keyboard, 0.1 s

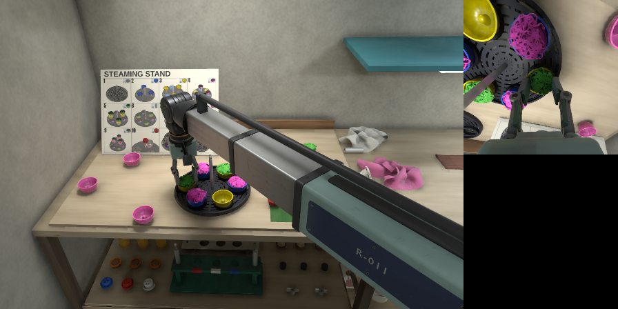R -151 594 791, 0 100 0, -95 0 -31, 40. Base. Camera 1456, -1 55 84, 100 3 0

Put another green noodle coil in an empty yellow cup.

> z14
